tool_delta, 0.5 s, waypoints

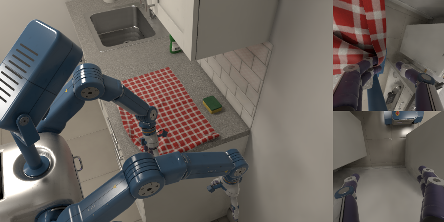R 202 1080 581, 0 100 0, -38 0 93, 126, tips 0 -75 146, 12 74 147, -12 74 147. L -73 1149 796, 10 92 -39, 47 -39 -79, 30, tips 0 25 146, 12 -23 146, -12 -23 147. Camera 2095, -1 72 69, 100 2 0

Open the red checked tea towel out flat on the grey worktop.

R500500500500500500500 L497529511486499507501t500500500i500499500m500500500
